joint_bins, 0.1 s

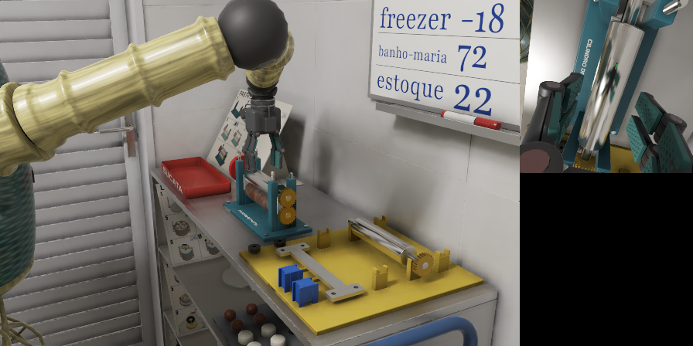R joints 114 28 63 97 110 74 -23, 761 -46 160, 0 0 -100, 99 -10 0, 62. Torso joints 696. Base. Camera 88 -1170 546, 48 82 -30, 86 -51 -2

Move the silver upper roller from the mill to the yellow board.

125 128 126 129 125 125 129 141 128 128 128 128
